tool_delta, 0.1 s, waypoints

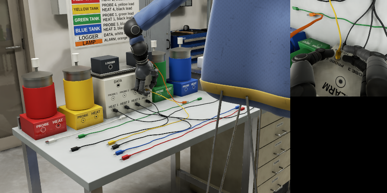R 5 472 1701, 16 91 37, -63 39 -67, 22, tips 0 -23 158, 15 22 160, -15 22 160. Base. Camera 575, -1 28 96, 100 3 0

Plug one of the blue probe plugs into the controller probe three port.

R504499485499499501501t500500501i500499500m500500500 B500500500
